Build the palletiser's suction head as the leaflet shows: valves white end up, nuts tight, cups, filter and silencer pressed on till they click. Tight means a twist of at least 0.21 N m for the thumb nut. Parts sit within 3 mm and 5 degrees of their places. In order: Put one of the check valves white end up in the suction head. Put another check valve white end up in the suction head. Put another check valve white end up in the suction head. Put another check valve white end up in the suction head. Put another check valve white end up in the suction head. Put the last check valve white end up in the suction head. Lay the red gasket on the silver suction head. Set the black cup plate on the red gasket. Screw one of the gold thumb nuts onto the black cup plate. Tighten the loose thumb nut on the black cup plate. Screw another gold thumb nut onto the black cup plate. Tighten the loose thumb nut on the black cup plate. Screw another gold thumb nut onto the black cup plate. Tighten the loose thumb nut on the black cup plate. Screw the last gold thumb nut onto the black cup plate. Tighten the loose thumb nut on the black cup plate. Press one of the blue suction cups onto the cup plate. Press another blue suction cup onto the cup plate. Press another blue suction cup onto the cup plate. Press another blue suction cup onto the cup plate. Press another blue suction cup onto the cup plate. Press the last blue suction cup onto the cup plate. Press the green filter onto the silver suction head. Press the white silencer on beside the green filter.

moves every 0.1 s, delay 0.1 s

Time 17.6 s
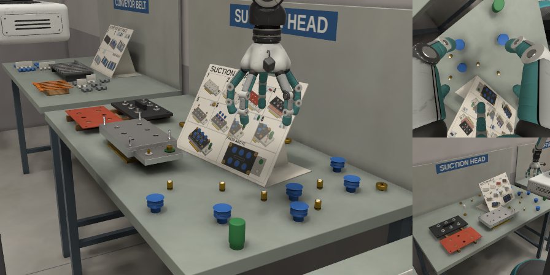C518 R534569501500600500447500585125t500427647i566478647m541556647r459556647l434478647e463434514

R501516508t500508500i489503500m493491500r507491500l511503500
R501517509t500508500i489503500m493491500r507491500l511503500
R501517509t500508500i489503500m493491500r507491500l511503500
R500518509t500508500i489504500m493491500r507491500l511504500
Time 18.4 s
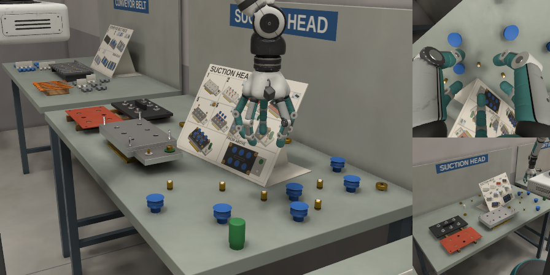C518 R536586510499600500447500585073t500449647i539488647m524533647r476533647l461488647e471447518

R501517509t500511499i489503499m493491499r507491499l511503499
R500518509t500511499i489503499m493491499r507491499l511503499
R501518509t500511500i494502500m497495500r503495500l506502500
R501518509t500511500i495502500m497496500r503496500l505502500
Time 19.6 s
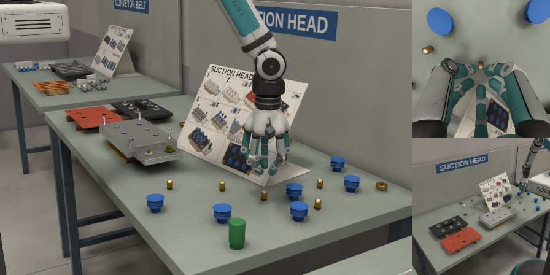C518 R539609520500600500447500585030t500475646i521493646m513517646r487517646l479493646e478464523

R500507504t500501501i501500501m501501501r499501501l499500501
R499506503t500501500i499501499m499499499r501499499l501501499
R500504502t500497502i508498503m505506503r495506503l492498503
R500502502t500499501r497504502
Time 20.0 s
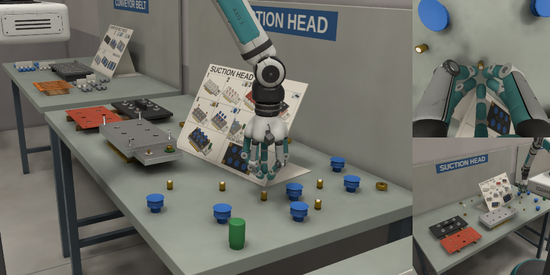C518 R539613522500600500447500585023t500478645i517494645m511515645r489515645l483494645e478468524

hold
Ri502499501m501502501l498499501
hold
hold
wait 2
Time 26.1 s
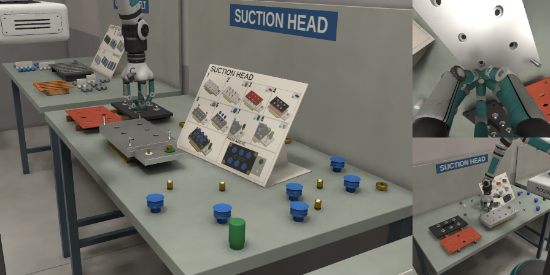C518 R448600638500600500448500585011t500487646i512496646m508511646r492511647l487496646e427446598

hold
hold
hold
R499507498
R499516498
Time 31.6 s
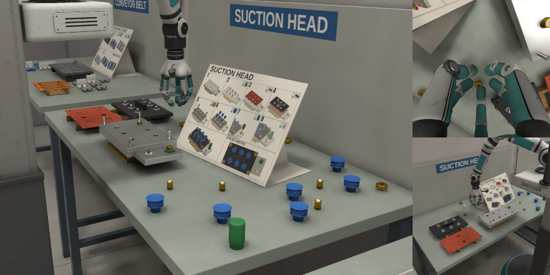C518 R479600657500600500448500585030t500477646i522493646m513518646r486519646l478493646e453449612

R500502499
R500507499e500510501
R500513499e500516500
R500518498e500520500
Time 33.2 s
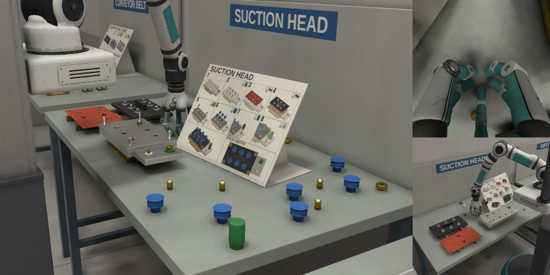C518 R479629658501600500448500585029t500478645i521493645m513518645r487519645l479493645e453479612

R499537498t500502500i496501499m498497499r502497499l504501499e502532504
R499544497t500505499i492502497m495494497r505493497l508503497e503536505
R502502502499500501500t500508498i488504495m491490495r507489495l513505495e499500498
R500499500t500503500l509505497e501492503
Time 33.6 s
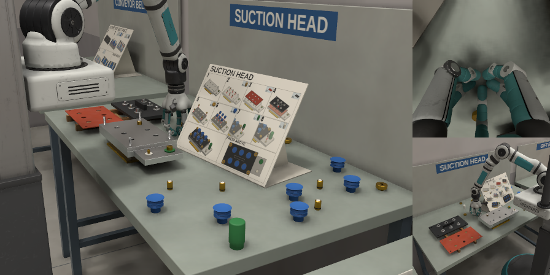C518 R479630658501600501448500585013t500487641i513496641m509511641r492513641l486495641e452483610

Rt500502500i494502498r503495498
R498502496501500500500r503496498l504502498
hold
R499494497t500499500i498501499m499498499r502497499l502501499
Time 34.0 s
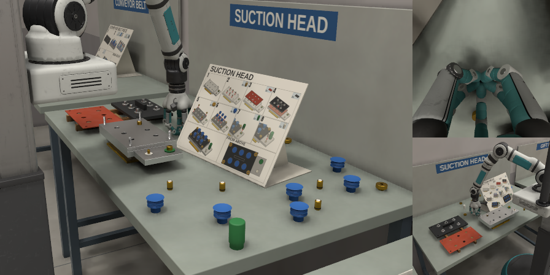C518 R479630659501600500448500585007t500488642i510496641m506509641r493509641l490497641e453481611

R500485498t500495502i504499502m502503502r498503502l496499502
R500472499t500490504i511497505m506509505r494508505l489497505
R500461498t500490504i513497505m507511505r493510505l487496505
R500458498m506508504
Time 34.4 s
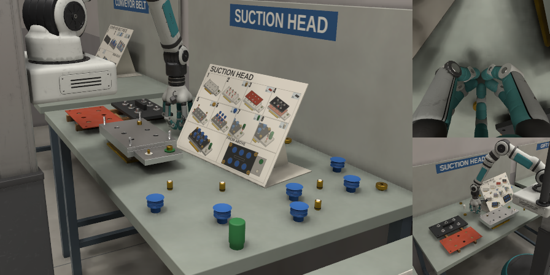C518 R479621659501600500448500585020t500480645i516495644m510514644r490514644l484495644e451475609

R500462498501500501500
R499474499i502499501
R499489499
R500498499
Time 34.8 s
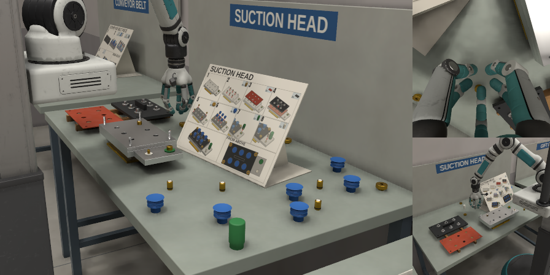C518 R479607658500600502448499585032t500476646i523493646m514519647r486519646l477492646e448465602

hold
hold
R507501507i498500500m499499500r501499500l501500500
R517503517t500504498i494502497m496495497r503495497l505502497
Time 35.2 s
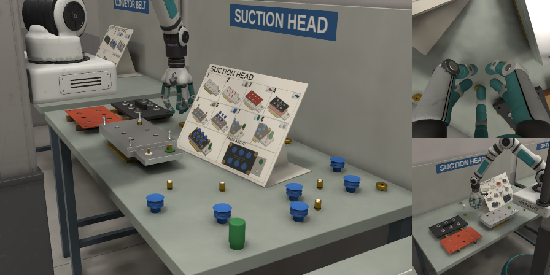C518 R480607659500600501448499585032t500476646i524492647m514519647r486519646l477492646e448465602

R528507527t500501500i499501500m499499500r500499500l501500500
R538508532t500501499i498501499m499498499r501498499l502501499
R547507529t500503499i495502498m497496498r503496498l505502498
R554505520500500499500t500506498i490503496m494492496r506492496l509503496
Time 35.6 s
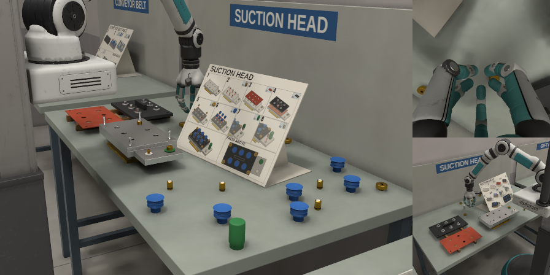C518 R494610671500600501448499585027t500478645i520494646m512517646r488517645l479493645e454475607

R558503504t500505498i492502496
R559501490t500496502i506498503m504505503r496505503l495498503
R559500481500500500500
R557500477
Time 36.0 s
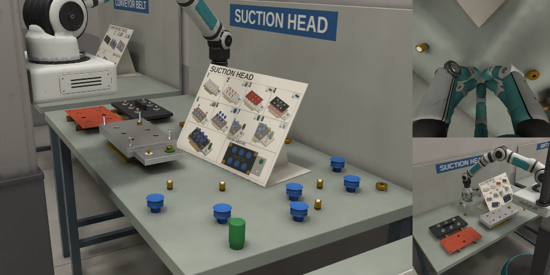C518 R520612671500600500448500585020t500480645i516495644m510514645r490514644l483494644e465489607

R554501477500500499500
R550501479
R538501483
R526501488
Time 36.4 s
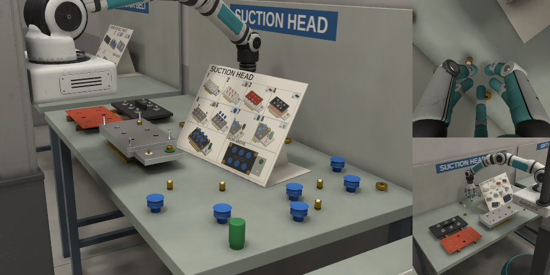C518 R543613662500600500448500585030t500477646i522493647m513518647r486518646l479493646e476500601

R513500494
hold
hold
R499499498
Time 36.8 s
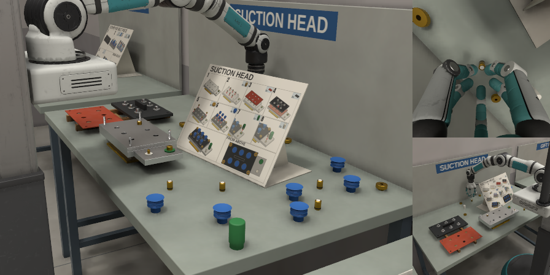C518 R548613660500600500448500585030t500477646i522493647m513518647r486518646l478493646e479505599

hold
R500500498
R499506499
R499513499
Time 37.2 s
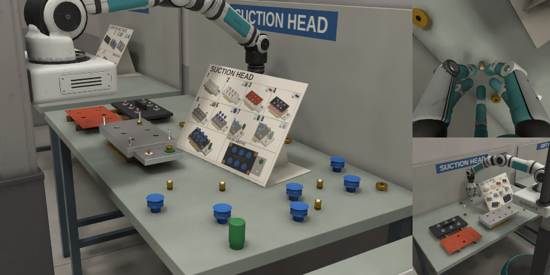C518 R548615660500600500448500585030t500477646i522493647m513518647r486518646l478493646e479506599

R499519499
R499521499
R499518499
R499512499
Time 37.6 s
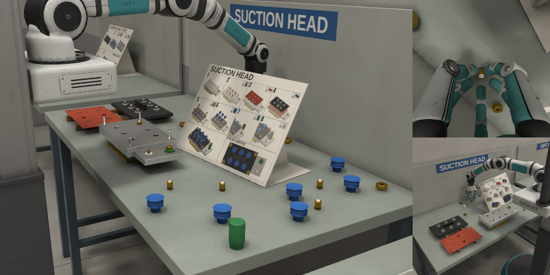C518 R548623660500600500448500585030t500477646i522493647m513518647r486518646l478493646e480511600

R499505498501500500500
R499501498
hold
hold
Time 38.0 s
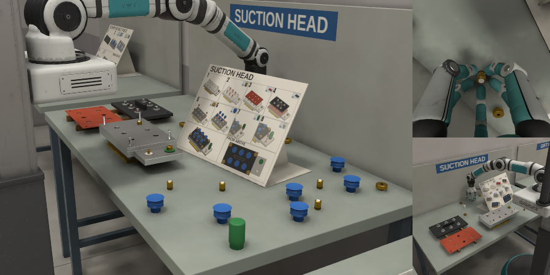C518 R548625660500600500448500585030t500477646i522493647m513518647r486518646l478493646e480514600

hold
hold
R499499498
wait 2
R499499498500501500500t500501500i498501500m499498500r501499500l501501500
Rt500505500i495502500m497496500r503496500l504502500
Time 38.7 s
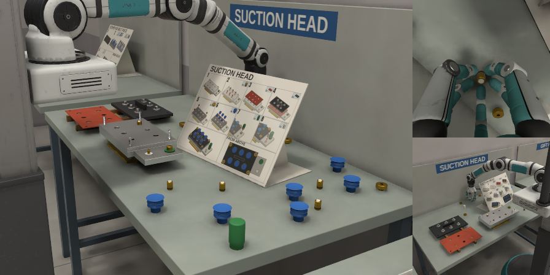C518 R548625660500600500448500585030t500477646i522493647m513518647r486518646l478493646e480514600

R500499499500501500500
R500498499500501500500t500505500i494502500m496496500r503496500l504501500
R499499499500501500500t500505500i494502500m496495500r503496500l505501500
Rt500505500i494502500r503496500
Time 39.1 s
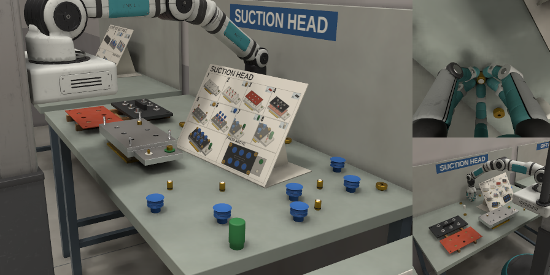C518 R548625660500600500450500586019t500482647i516495647m510514647r489514647l482494647e480514600

R499499498500501500500t500505500i494502499m496495499r503496500l505501500
R500498498t500501500i498500499m498496499r501499500l505502500
R500497498t500503498i494502497m497495497r504496497l505502497
R499494499t500507495i489503493m493491493r507491493l510503493
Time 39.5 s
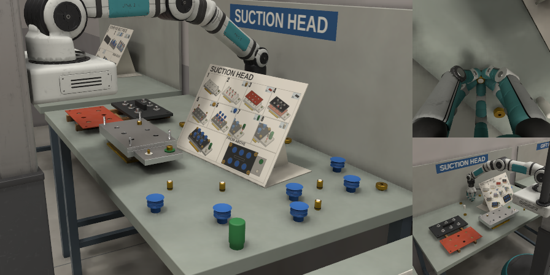C518 R548625660500600500450500587013t500485647i513496648m508511648r491512648l485495648e480514600

R498487500501499500500t500511494i484505490m490487490r510487490l515505490
R495480501500497500500i484505490m490487490
R483474508
R468474517
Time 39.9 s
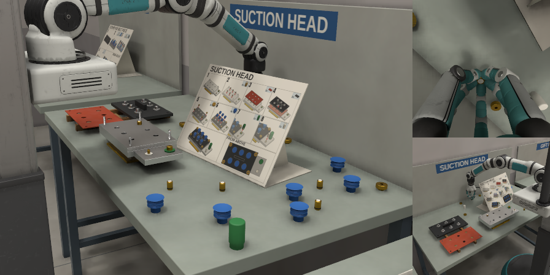C518 R546619661500600500448500586011t500486646i512496647m507510647r492511646l486495646e479509600

R454478522t500510494
R447485523
R443489520
R441492516
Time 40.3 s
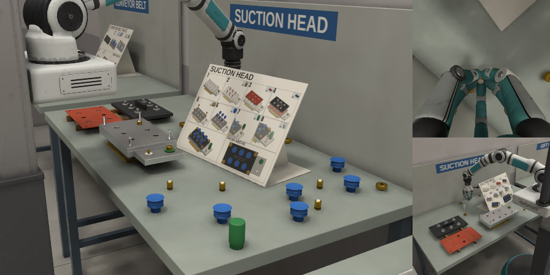C518 R525611671501600500448500586010t500487646i512496647m507510647r492511646l486495646e470495605

R440493507
R440494498
R441493487
R442493479
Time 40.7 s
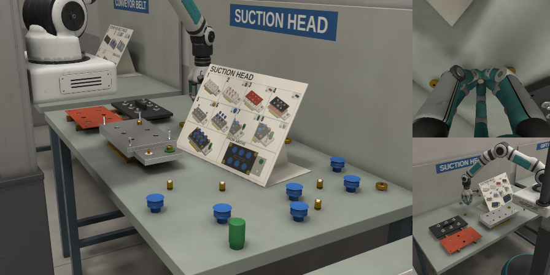C518 R499609674501600500448500586010t500487646i512496647m507510647r492511646l486495646e458481608

R445492472
R448491467
R451490463
R452489461
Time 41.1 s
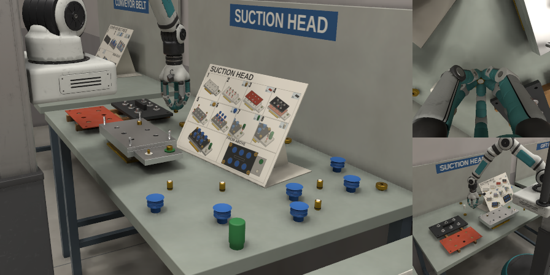C518 R474605662501600500448500586010t500487646i512496647m507510647r492511646l486495646e446466604

R453488460
R453487461
R452488461
R452489462
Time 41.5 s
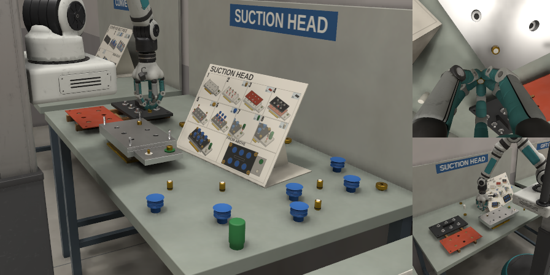C518 R450600643501600500448500586010t500487646i512496647m507510647r492511646l486495646e432450593

R454491464
R458494468
R469502477
R481508486i485505491m492487491r508487491l514506491
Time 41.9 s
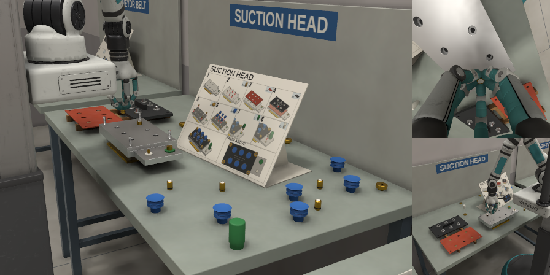C518 R433598630501600500448500586010t500487646i512496647m507510647r492511646l486495646e424444586

R491506493
hold
hold
hold
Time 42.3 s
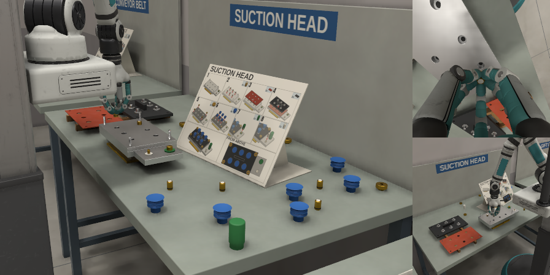C518 R430600628500600500448500586010t500487646i512496647m507510647r491511646l486495646e422444587

hold
hold
R500500500
hold
hold
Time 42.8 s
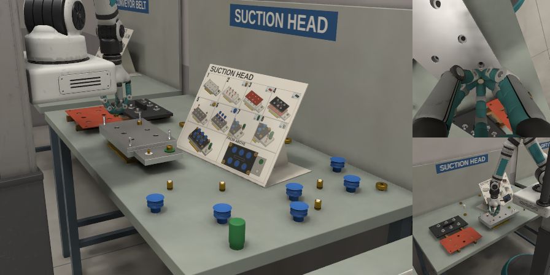C518 R430600628500600500448500586010t500487646i512496647m507510647r491511646l486495646e422444587

hold
R501507499501500500500
R501516499
R500519498
R500518498501500500500
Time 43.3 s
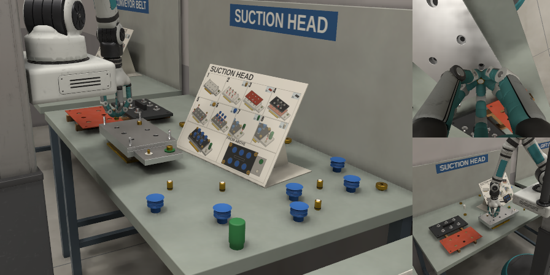C518 R430604628500600500448500586010t500487646i512496647m507510647r491511646l486495646e423446591

R500513498
R500508499
R500506499
R500506499
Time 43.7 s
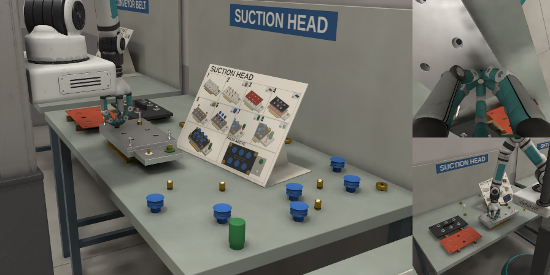C518 R430610628500600501448499586010t500487646i512496647m507510647r491511646l486495646e424451597

hold
hold
hold
hold
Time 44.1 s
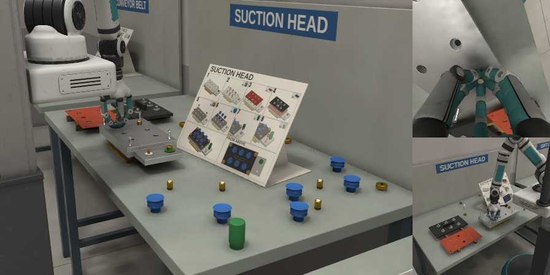C518 R430612628500600501448499586010t500487646i512496647m507510647r491511646l486495646e425452598

Rt500505498i492503496m495493496r505494496l507503496
R500498499t500499500i499500500m500499500r500499500l501500500
Ri501500500m500501500r499500500l499500500
Rm500501499r500500499
Rt500500499i501500499m500501499r500501499l499500499
Rt500499499m501501499r500501499
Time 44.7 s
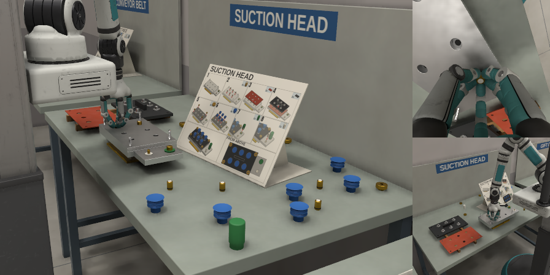C518 R430611628500600501448499586014t500485646i513496647m508512647r490512647l485495647e424451597

Rt500495500i505498500m503504500r497504500l495499500
Rt500493500i507497500m505506500r496505500l494498500
Rt500495501r497504500l495499500
R500498499t500499500i503499500m502502500r499501500l499500500
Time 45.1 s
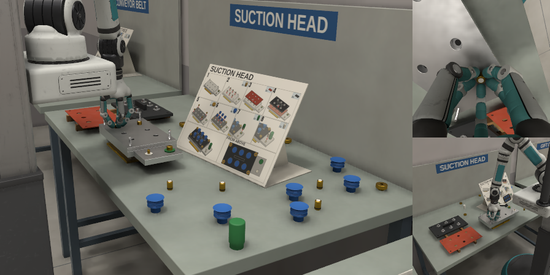C518 R430611628500600501448499586022t500480646i517495647m511515646r488515646l481494646e425451597

R500488498t500499500i503499500m501502500r499502500l499500500
R503478496m501501500
R515474486
R529475476
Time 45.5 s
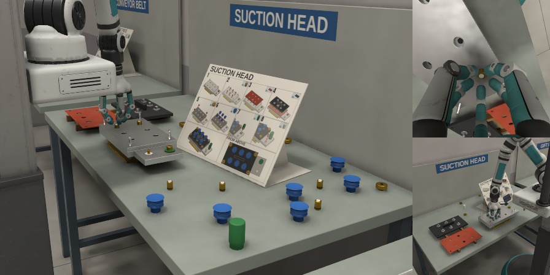C518 R431607628500600501448499586028t500478646i521493646m513518646r487518646l479493646e424448593

R541481467
R548488462
R550493460
R551496459
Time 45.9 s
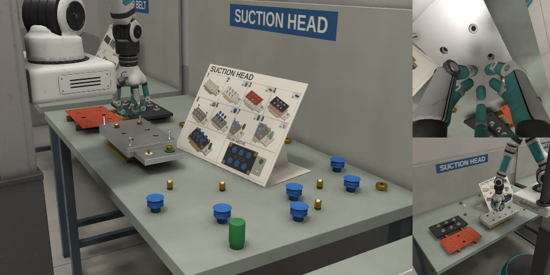C518 R447598615500600502448498586030t500478646i522493647m514518646r486519646l479493646e431441579

R551498458
R552498458499500499500
R552499459
R552500459
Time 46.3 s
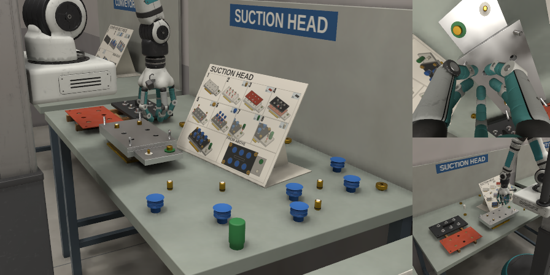C518 R469597596499600502448498586030t500478646i522493647m514518646r486519646l479493646e442440569

R551501458
R551501457
R550501456
R550501456
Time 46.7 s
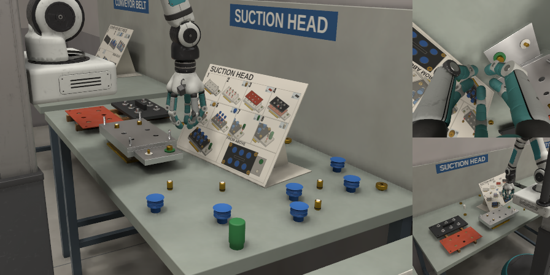C518 R492597578499600502448498585030t500478646i522493647m514518646r486519646l479493646e453442559

R549500456
R549500456
R550501456
R551502457
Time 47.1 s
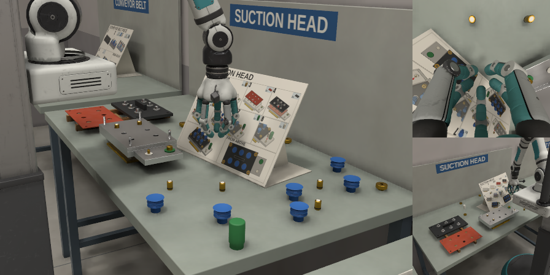C518 R516598556500600502448498586030t500478646i522493647m514518646r486519646l479493646e466448547

R552503460
R553504462
R555506467
R556509473
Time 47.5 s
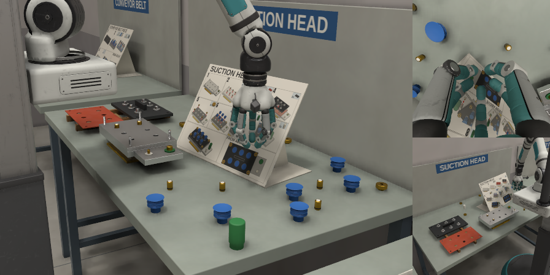C518 R536599540499600502448498585030t500478646i522493647m514518646r486519646l479493646e475455540

R558513483
R559517494
R555521508
R548522519
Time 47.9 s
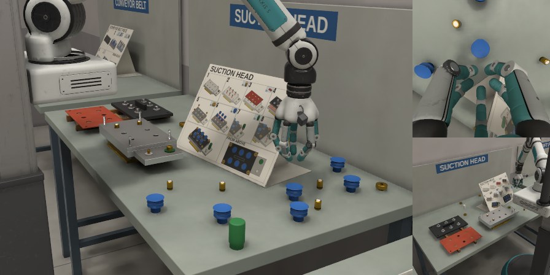C518 R562605532499600501448498586030t500478646i522493647m514518646r486519646l479493646e489472536

R534518521
R521512518
R510505511
R502501504
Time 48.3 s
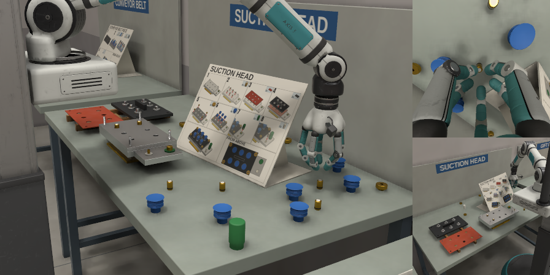C518 R579613539499600501448499586030t500478646i522493647m514518646r486519646l479493646e497489540

hold
hold
hold
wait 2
R498498501
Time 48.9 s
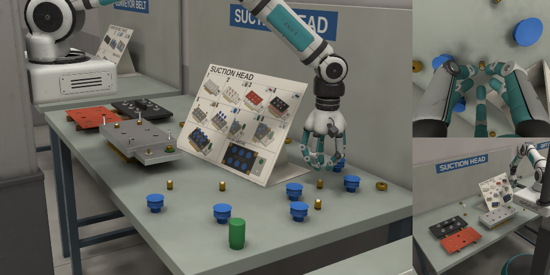C518 R580614540500600501448499586030t500478646i522493647m514518646r486519646l479493646e497490540

hold
hold
hold
R499507500499500500500
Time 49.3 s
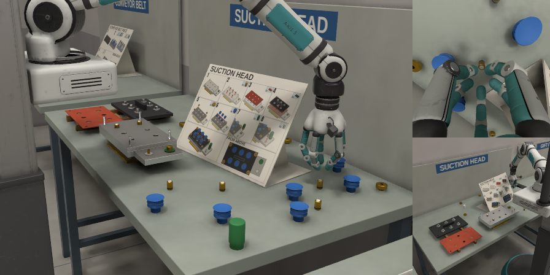C518 R579613540500600501448499586030t500478646i522493647m514518646r486519646l479493646e497490541

R499514500
R498519500
R498521500
R498518500
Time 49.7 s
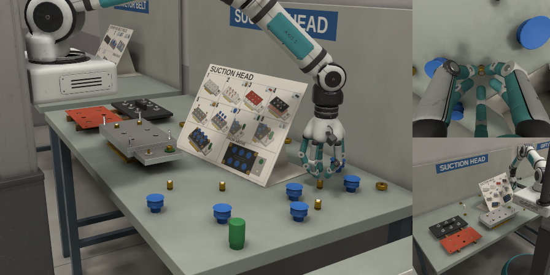C518 R579620540500600500448500586030t500478646i522493647m514518646r486519646l479493646e499494541

R499513500
R499506500
hold
hold
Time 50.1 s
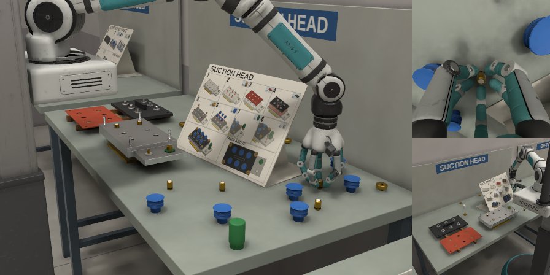C518 R579626540500600500448500586030t500478646i522493647m514518646r486519646l479493646e500498541

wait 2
Rt500502500i497501500m498498500r502498500l502501500
R499499500500499500500t500504500i495502500m497496500r503497500l504501500
hold
R499499500500499500500t500504500i495502500m497496500r502496500l504501500
Rt500504500i495502500m497496500r502496500l504501500
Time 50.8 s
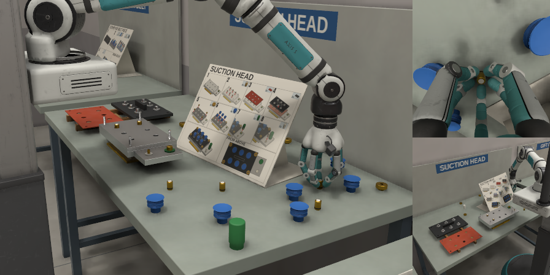C518 R579626540500600500447500585023t500481646i518494647m511516647r488516646l482494646e500498541

R499499500500499500500t500504500i495502500m497496500r502496500l504501500
Rt500504500i495502500m497496500r503496500l504501500
R499498500500499500500t500504500i494502499m497496499r503496500l504502500
R499496500t500500499i498500499m499498499r501499500l501500500
